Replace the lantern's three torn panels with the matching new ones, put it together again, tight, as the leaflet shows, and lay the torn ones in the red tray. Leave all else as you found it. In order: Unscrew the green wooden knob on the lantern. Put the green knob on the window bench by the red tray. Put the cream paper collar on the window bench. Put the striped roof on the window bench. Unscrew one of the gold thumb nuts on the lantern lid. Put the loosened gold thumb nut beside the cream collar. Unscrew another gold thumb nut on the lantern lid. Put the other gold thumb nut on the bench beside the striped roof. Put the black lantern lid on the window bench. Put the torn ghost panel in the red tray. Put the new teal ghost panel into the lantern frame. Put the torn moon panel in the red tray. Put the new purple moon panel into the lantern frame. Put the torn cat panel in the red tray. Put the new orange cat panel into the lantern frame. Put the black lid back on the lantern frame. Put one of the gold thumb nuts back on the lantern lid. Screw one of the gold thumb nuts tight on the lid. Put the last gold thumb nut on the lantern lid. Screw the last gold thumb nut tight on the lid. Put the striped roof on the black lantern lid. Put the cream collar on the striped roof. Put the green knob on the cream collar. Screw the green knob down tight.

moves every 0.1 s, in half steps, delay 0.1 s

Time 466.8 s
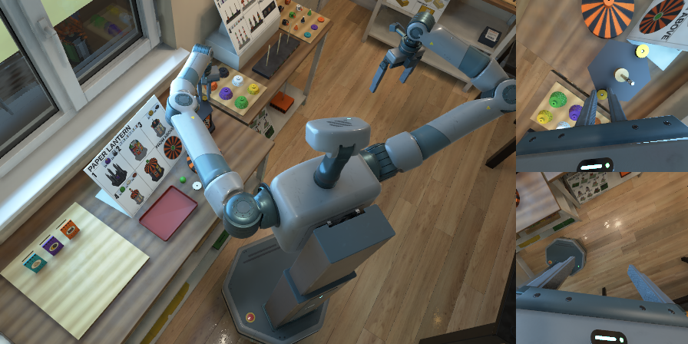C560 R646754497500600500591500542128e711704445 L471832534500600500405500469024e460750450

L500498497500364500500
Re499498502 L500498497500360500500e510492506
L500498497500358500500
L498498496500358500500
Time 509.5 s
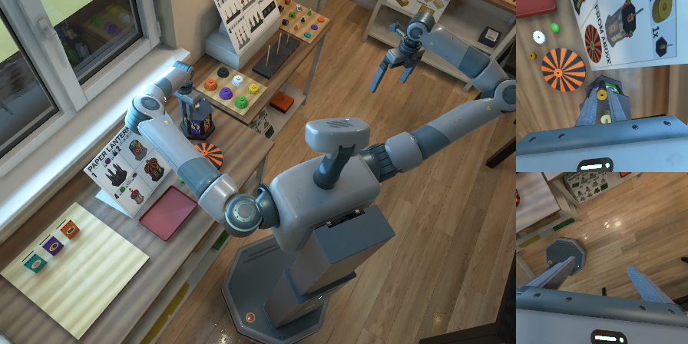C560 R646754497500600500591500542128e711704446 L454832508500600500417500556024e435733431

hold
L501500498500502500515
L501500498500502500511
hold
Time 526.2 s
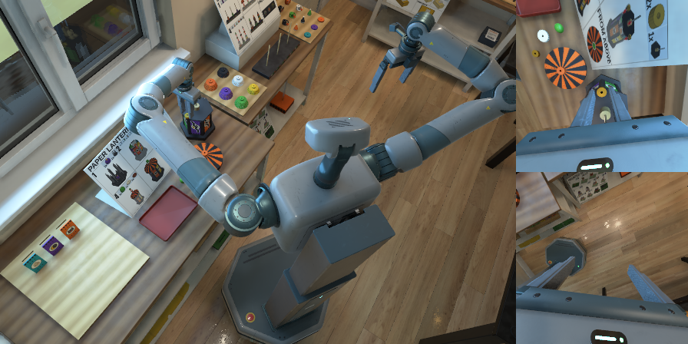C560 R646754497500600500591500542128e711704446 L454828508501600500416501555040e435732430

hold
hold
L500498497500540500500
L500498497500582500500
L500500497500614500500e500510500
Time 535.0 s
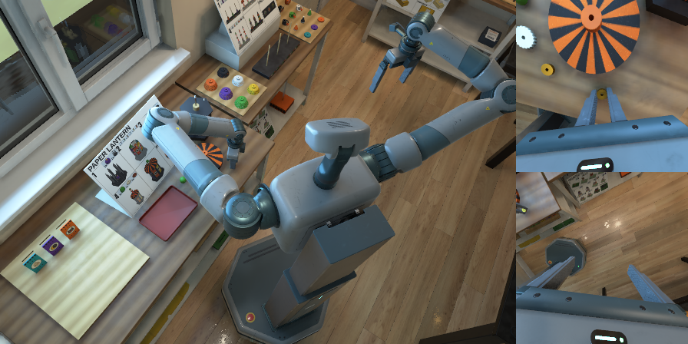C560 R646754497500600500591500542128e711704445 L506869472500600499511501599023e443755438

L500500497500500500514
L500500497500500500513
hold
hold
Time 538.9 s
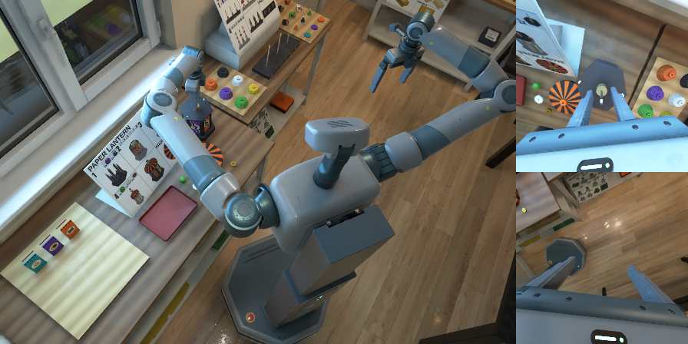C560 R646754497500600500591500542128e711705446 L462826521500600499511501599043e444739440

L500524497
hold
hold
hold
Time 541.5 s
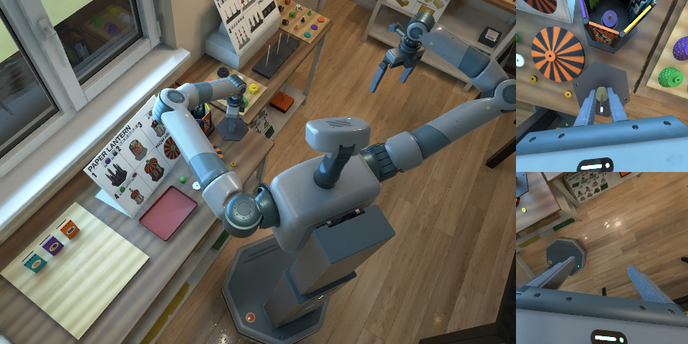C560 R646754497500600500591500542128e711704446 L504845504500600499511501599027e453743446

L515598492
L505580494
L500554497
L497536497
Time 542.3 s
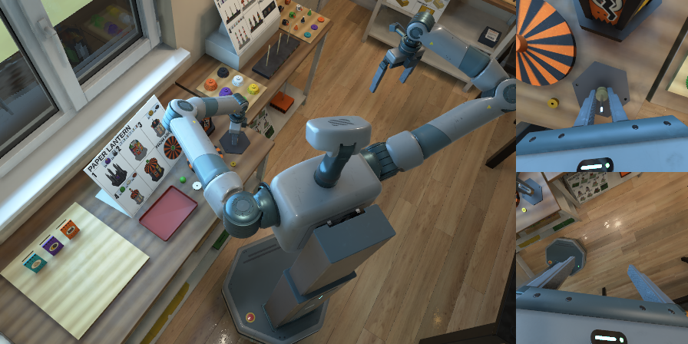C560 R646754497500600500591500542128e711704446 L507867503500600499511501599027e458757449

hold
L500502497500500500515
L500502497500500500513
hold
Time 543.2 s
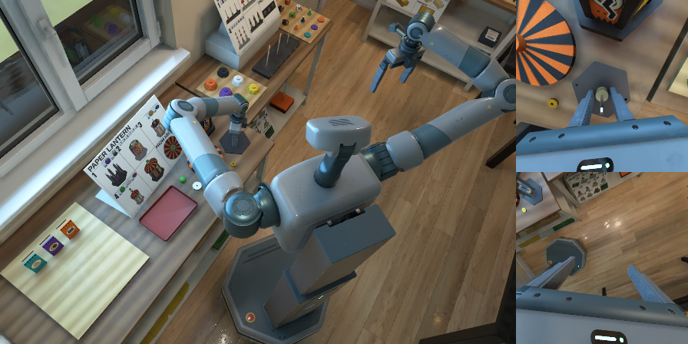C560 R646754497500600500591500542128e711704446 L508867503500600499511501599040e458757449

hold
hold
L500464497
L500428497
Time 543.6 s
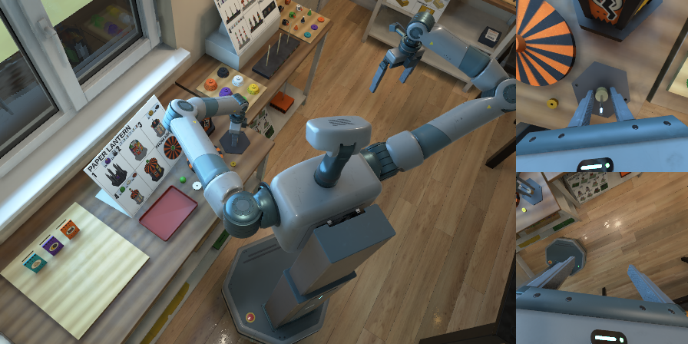C560 R646754497500600500591500542128e711704446 L507867503500600499511501599040e458757449

L498386499
L497364497500500500497
L489352504
L480352512500498500495
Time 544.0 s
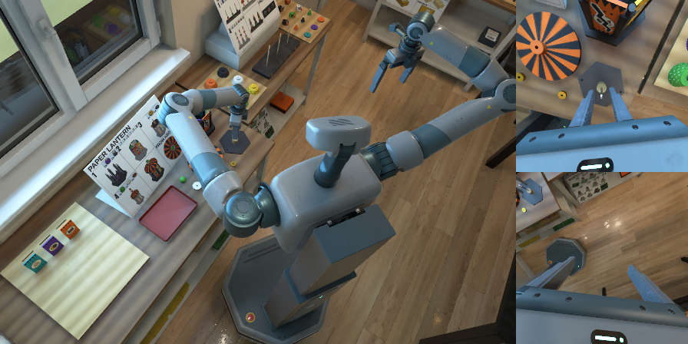C560 R646754497500600500591500542128e711704446 L507850503500600500511500599037e455747448

L455364528
L433382545498496499496
L406414561498496499500
L387444574498494499497
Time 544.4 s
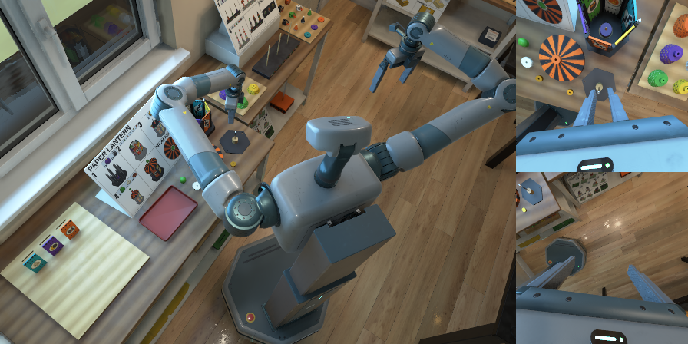C560 R646754497500600500591500542128e711704446 L500829509500600500510500600028e451735444

L377470579500494500500
L375486582500494500497
L375494582502496501500
L376502581502496501500
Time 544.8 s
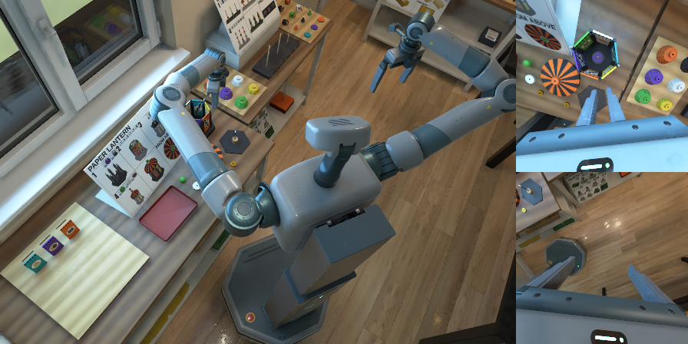C560 R646754497500600500591500542128e711704446 L481824522501600499507501600022e451736444

L393514567
L417528548502496501500
L450538528503498503500
L476542513503498503503
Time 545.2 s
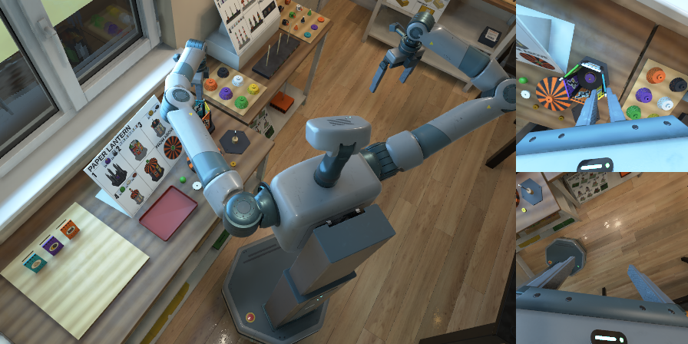C560 R646754497500600500591500542128e711704446 L465826533502600499505501600022e457743449

L492532503
hold
L498506499502500501495
hold
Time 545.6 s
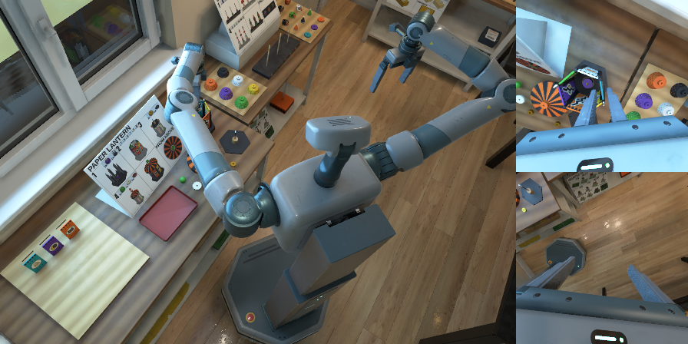C560 R646754497500600500591500542128e711704446 L463831534501600500504500600021e459747450

hold
hold
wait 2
L498520493
L498540493
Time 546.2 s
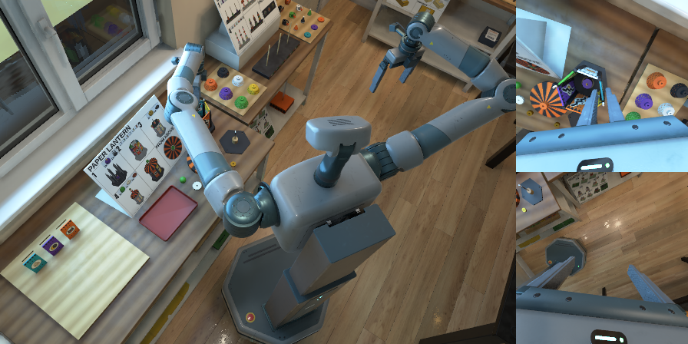C560 R646754497500600500591500542128e711704446 L463832534501600500504500600020e460747450

L498550493
L498540496
L498524496
L498510496
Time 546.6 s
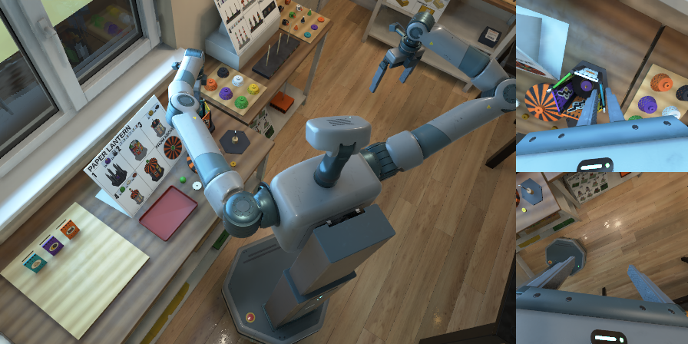C560 R646754497500600500591500542128e711704446 L463839534501600500504500600020e460751451

hold
hold
L500498497500500500480
hold
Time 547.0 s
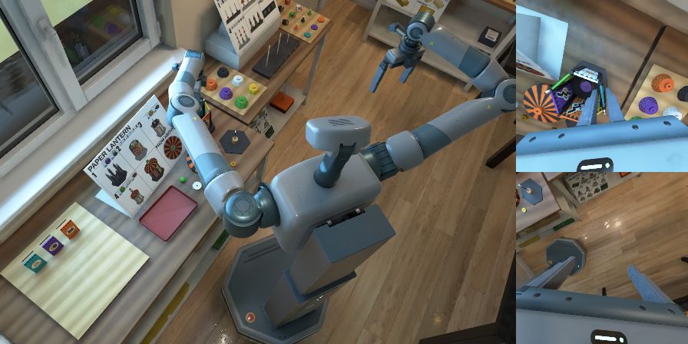C560 R646754497500600500591500542128e711704446 L462840534501600500504500600019e460752451

hold
hold
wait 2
L500470494
L500442494
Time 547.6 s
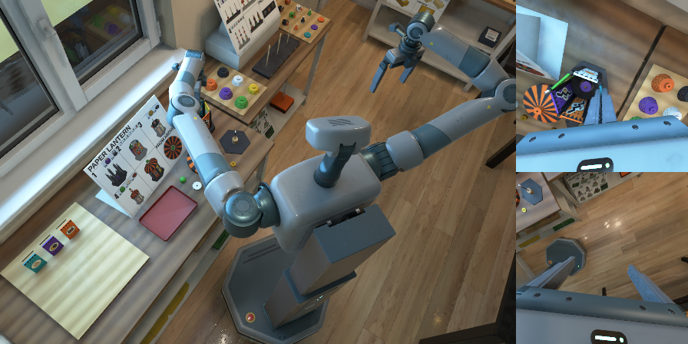C560 R646754497500600500591500542128e711704446 L463840534501600500504500600003e461752451

L500414494
L498404493
L500398494
L501396493
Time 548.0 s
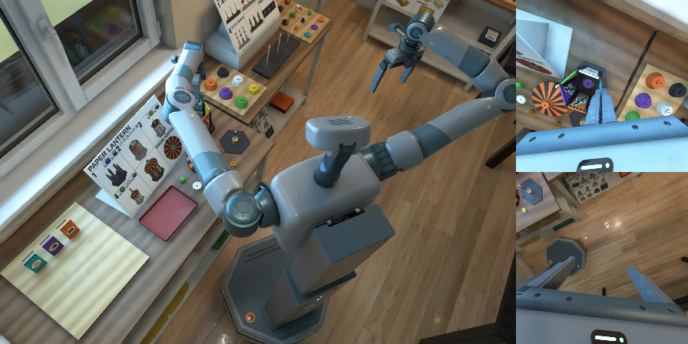C560 R646754497500600500591500542128e711704446 L462827534500600500504500600003e458746449

L502394494
L501394493e508440497
L499398483497506500500
L496408468498512499500
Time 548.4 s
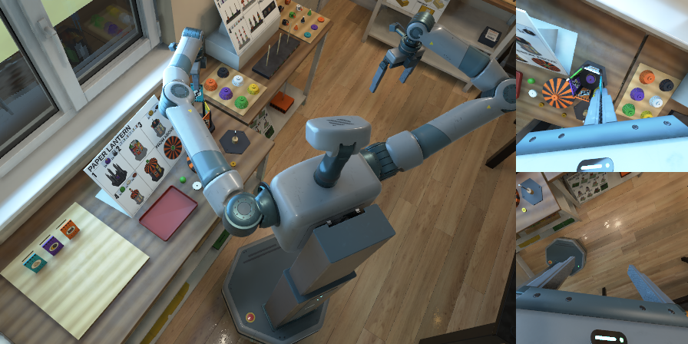C560 R646754497500600500591500542128e711704446 L463811534501600500504500600003e457736448

L491434440497524497500
L486460412498534496500
L481482389497544495500
L478492378498548493500
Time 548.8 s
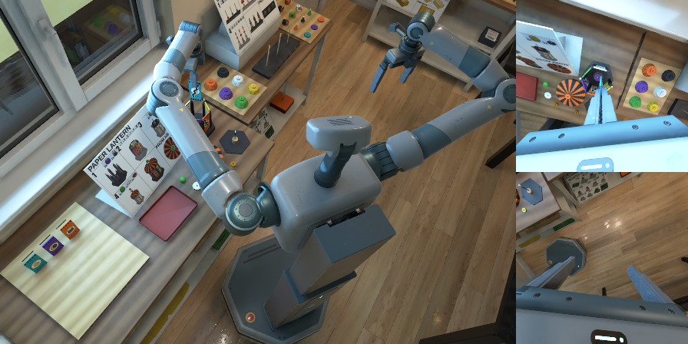C560 R646754497500600500591500542128e711704446 L461800524501600499518501598003e450727442

L479494374498550493500
L479496374498550493500
L483496375497550495500
L484498374495550493500
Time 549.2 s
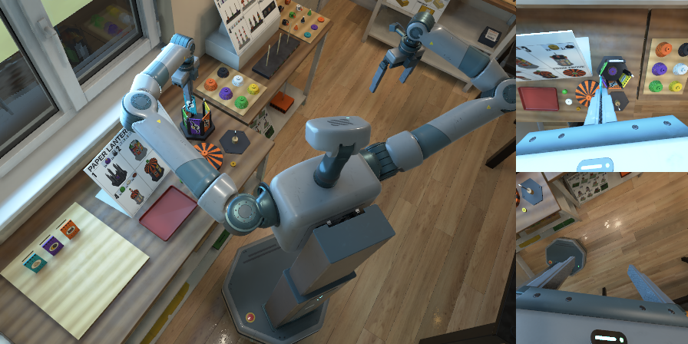C560 R646754497500600500591500542128e711704446 L458800505503600498544500590003e433724426

L486500375498550493500
L484502374498550493500e438504403
L483510375499550492500e443510404
L485520376499550492500e449516406
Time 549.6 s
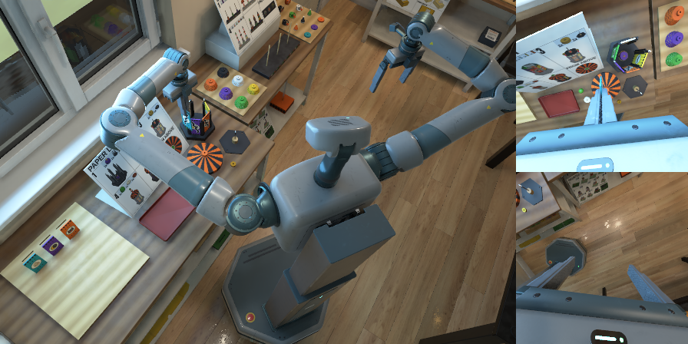C560 R646754497500600500591500542128e711704446 L455800485505600496567499574003e422724411

L485532379499550492500e451524406
L485538382499552492500
L485542382499550492500
L482542382501550493500
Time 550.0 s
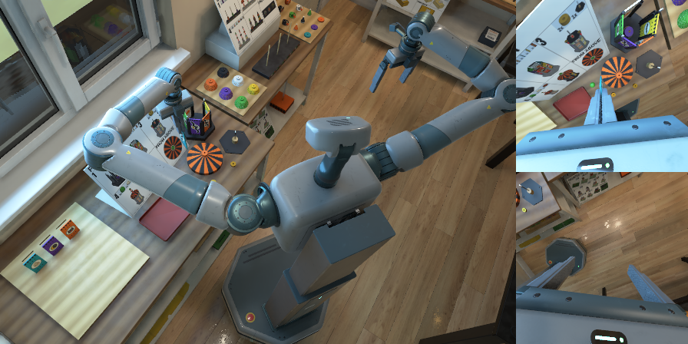C560 R646754497500600500591500542128e711704446 L453805466508600494585496553003e413726395

L482542382501550493500
L483542381501550493500
L483540381501550493500
L485538382501550493500
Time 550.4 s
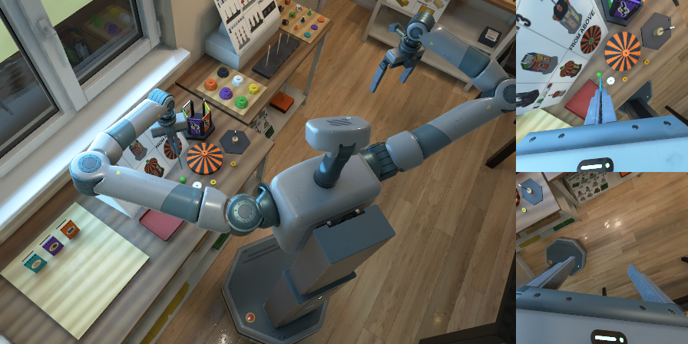C560 R646754497500600500591500542128e711704446 L450812448510599493596492527003e407732378

L485540382502550491500e487528392
L487540383502548491500
L488542382502548491500
L488544382502548491500
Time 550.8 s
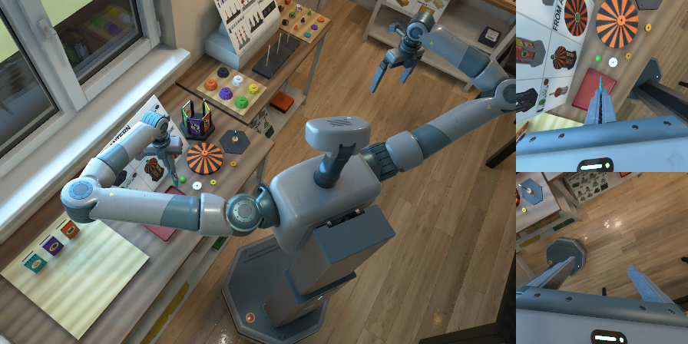C560 R646754497500600500591500542128e711704446 L447818429512599491599488500003e405737360

L487544383502550491500
L485546385503550490500
L487544386503548490500
L487544386505548491500
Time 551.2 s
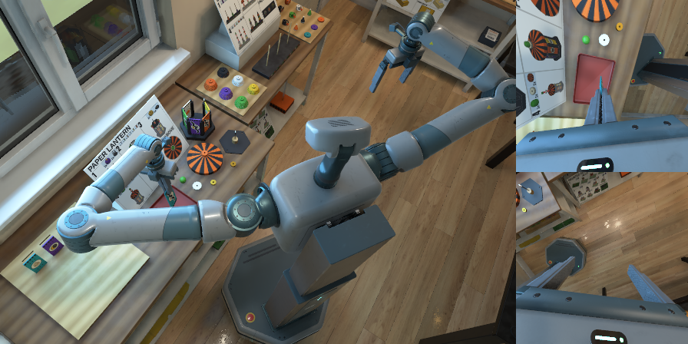C560 R646754497500600500591500542128e711704446 L445826411514598489595483472003e405743342

L487544392505546491500
L488546400504542493500
L491546427502530494500
L494544455501518496500
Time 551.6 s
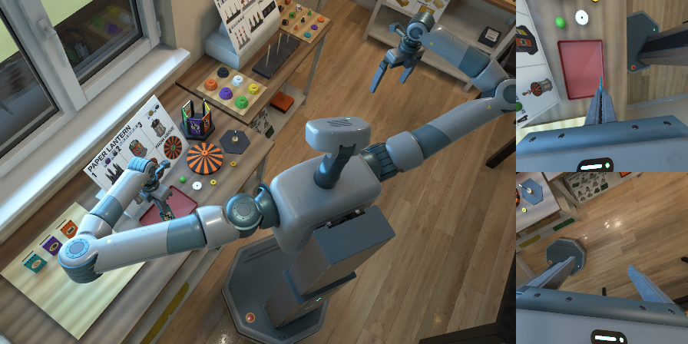C560 R646753497500600500591500542128e711704446 L442833394517598488584480449003e410747323

L498532480
L498518493500504500500
hold
hold
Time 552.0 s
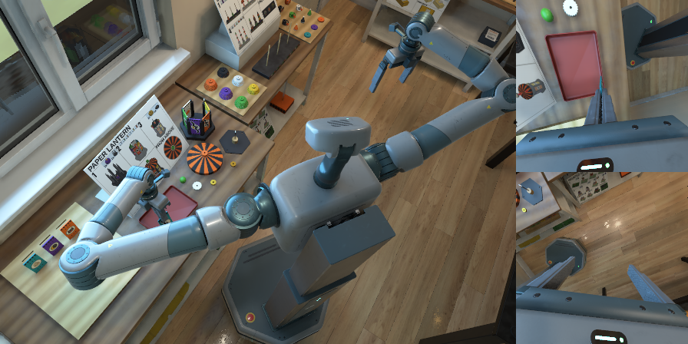C560 R646754497500600500591500542128e711704446 L442839390517598487580479445003e411748319

hold
L501498498
hold
L503498500
hold
L503498500
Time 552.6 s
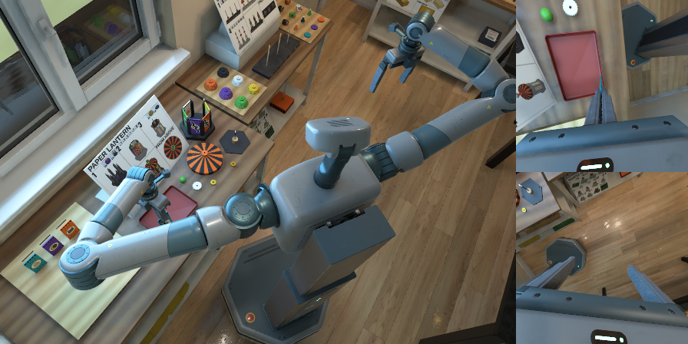C560 R646754497500600500591500542128e711704446 L442839390517598487580479444003e411748319

hold
hold
L500516497
L498532496
L498540496
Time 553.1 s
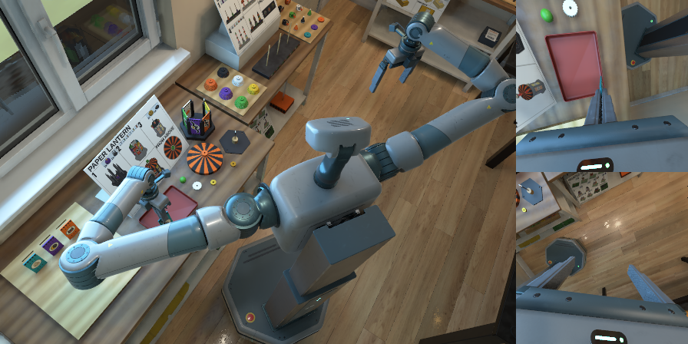C560 R646754497500600500591500542128e711704446 L442839390517598487580479444003e411748320

L498534496502500501540
L500520497502500501540
L501508498502500501540
L501502498500500500528
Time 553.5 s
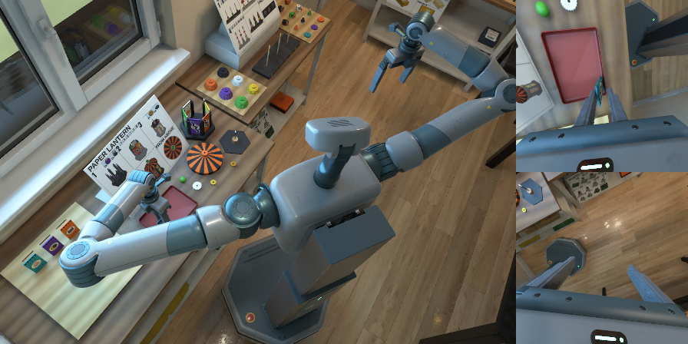C560 R646754497500600500591500542128e711704446 L441845390517598487580479444042e410749321

hold
hold
L497502500
L484514510
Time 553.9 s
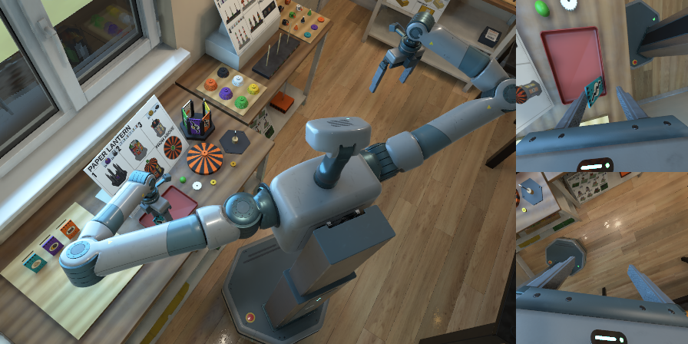C560 R646754497500600500591500542128e711704446 L441845390517598487580479444070e410749321

L468530520
L458544527
L454552529
L458554527e485504545
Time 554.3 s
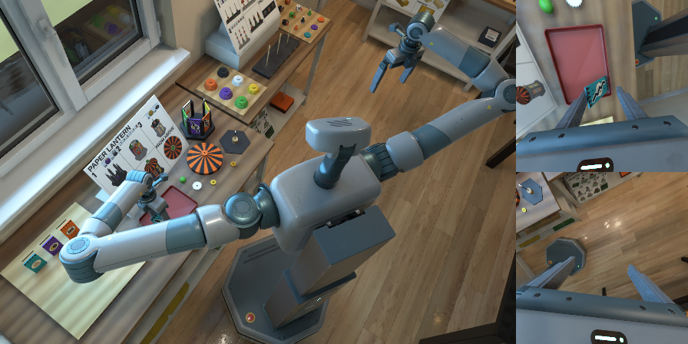C560 R646754497500600500591500542128e711704446 L438849392517598487580479444070e409749325

L464556524e488504542
L469550521e489504541
L474546518e492508538
L480540514502500501500e493506533
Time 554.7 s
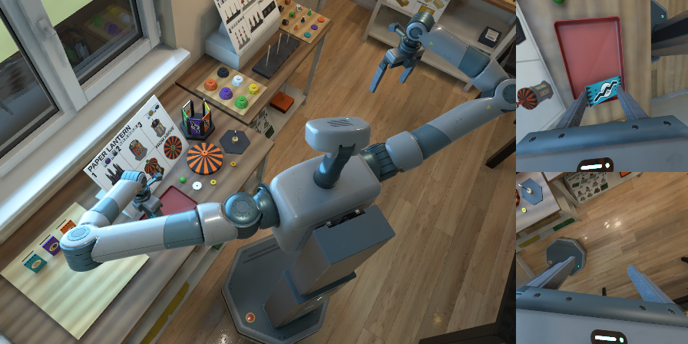C560 R646754497500600500591500542128e711704446 L431858397517598487580478444070e407750332

L485536511e494504529
L489526507
hold
hold
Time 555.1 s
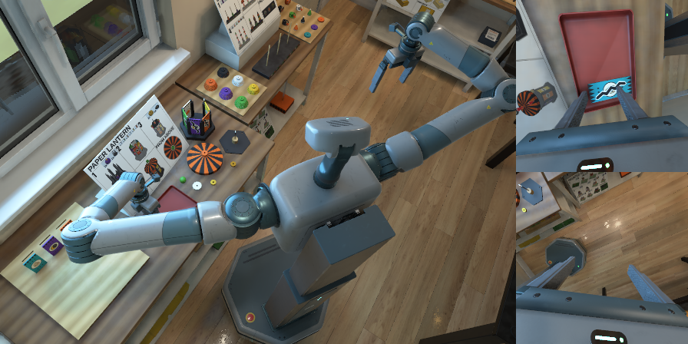C560 R646754497500600500591500542128e711704446 L428864399517598487580479444070e406751337

hold
hold
L500464497
L497428495502500501494
L476392488
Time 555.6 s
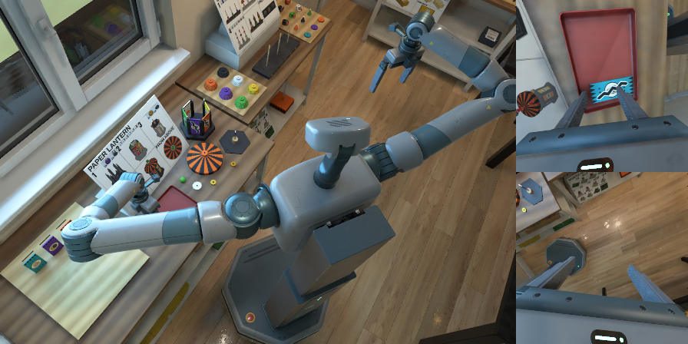C560 R646754497500600500591500542128e711704446 L428864399517598487580479444070e406751337

L453378475503498503487
L429380463502498504500
L412390452503500505494
L397412441503500505500
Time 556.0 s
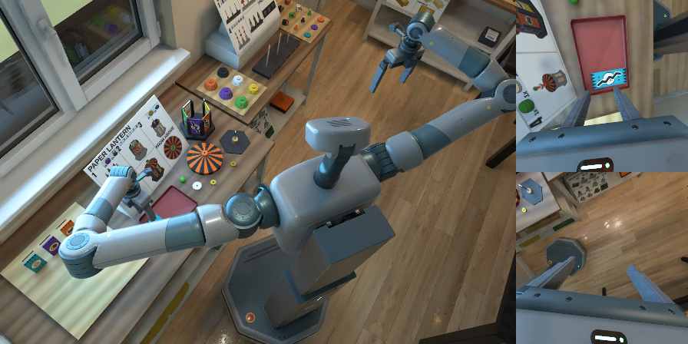C560 R646754497500600500591500542128e711704446 L422847397515598489581481444057e409748325

L386434434503500505495
L377460429502500507500
L368480427503500508496
L364492426503500508500e520506464
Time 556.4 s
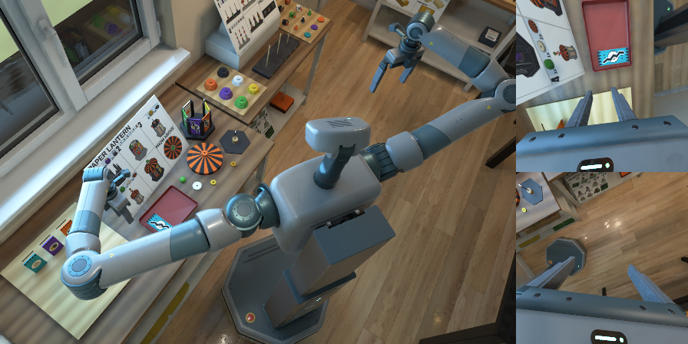C560 R646754497500600500591500542128e711704446 L404835387513599492582485444046e414748312

L362496422503500508496e515510473
L362496424503500508500
L362496424503500508495
L364498426503500508500
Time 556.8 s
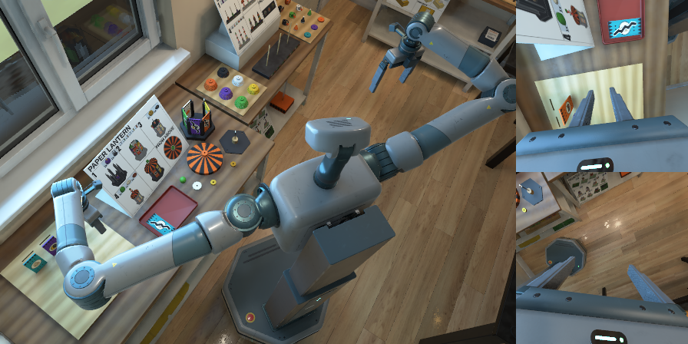C560 R646753497500600500591500542128e711704446 L382834376509599494582489444038e417749307

L364498426502500510496
L365496427504500511500
L367492428504500511496
L367490428505500510500
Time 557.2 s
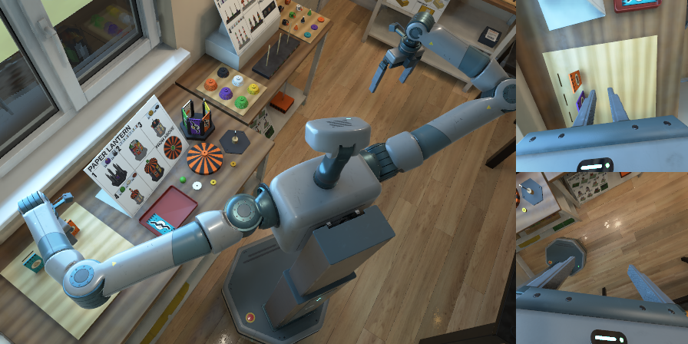C560 R645753497500600500591500542128e711704446 L360834364506600496582493444029e416749308

L372492428503500508500
L390496438503500508500
L412502452
L441512468
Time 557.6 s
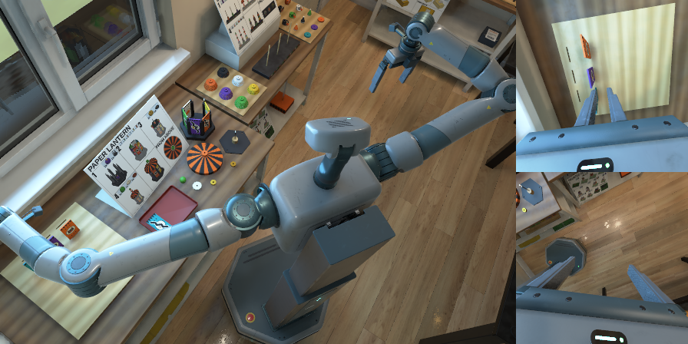C560 R645753497500600500591500542128e711704446 L340833353503600500583498444025e412748316

L462520480499500504503
L481518492499500504500
L493510496499500504495
hold
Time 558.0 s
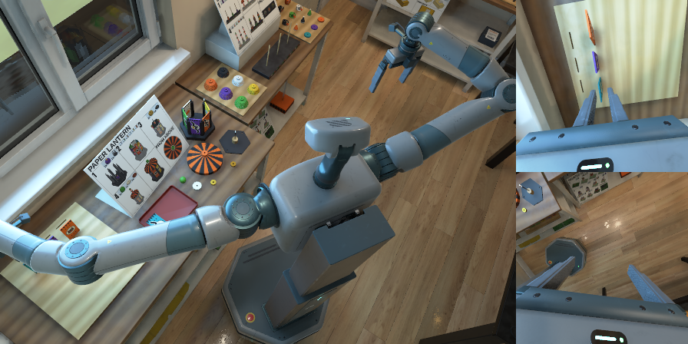C560 R645753497500600500591500542128e711704446 L332835349501600500583499444028e410748323

hold
L501496498
hold
hold
